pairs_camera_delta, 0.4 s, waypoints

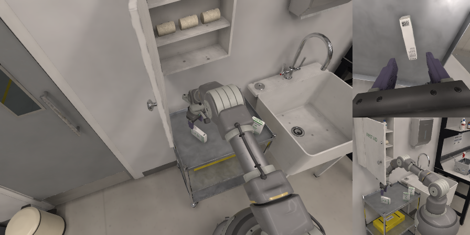R 107 28 1056, 6 55 83, -73 59 -34, 60. Camera 997, -12 -60 -79

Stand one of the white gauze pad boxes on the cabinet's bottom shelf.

position x=+6 y=+49 z=+71
